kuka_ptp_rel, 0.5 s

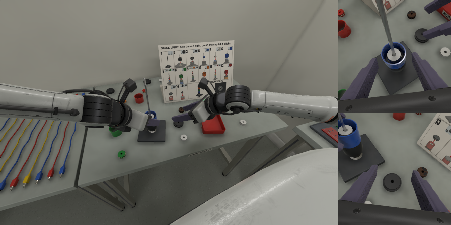R joints 30 77 -45 130 -130 47 -147, 481 -251 79, 64 30 -71, 42 -91 0, 72. L joints 116 7 -127 105 62 -27 73, 490 -104 104, 41 -49 -77, -77 -64 0, 72. Torso joints 325. Base. Head -25 46. Camera 143 -35 495, 63 -30 -72, -43 -90 0

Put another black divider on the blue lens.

R: PTP_REL {A1 -3.58, A2 -3.70, A3 -2.39, A4 -3.82, A5 -6.67, A6 -3.12, A7 0.71}
L: PTP_REL {A1 -1.66, A2 13.32, A3 1.11, A4 15.60, A5 -16.42, A6 -8.51, A7 10.16}
